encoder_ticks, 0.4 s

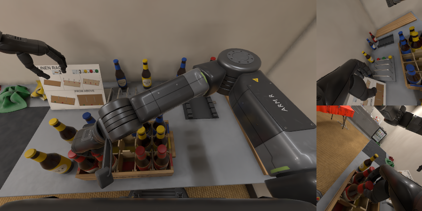R joints 91 -1 -93 119 63 -54 37, 196 199 1023, 5 8 -100, -3 100 8, 19, tips 15 30 124, 21 64 126, 4 64 126, -13 58 121, -28 60 109. L joints 92 77 -72 92 117 -77 -39, 443 381 1144, 5 -7 -100, -57 82 -9, 40, tips 15 -19 125, 21 -74 125, 4 -74 126, -13 -75 122, -28 -76 110. Torso joints 342. Base. Head 0 52. Camera 73 4 1426, 61 0 -79, 0 -100 0
3080,2031,995,3402,2760,1438,2469,19,15,30,124,21,64,126,4,64,126,-13,58,121,-28,60,109,3092,2926,1232,3091,3385,1176,1602,40,15,-19,125,21,-74,125,4,-74,126,-13,-75,122,-28,-76,110,342,0,0,2048,2048,2634

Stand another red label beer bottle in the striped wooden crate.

3072,2030,998,3402,2756,1432,2466,4,17,47,119,20,52,122,4,59,124,-13,58,121,-28,60,109,3095,2926,1233,3090,3384,1173,1604,40,15,-20,125,21,-74,125,4,-74,126,-13,-75,122,-28,-76,110,340,0,0,2048,2047,2635
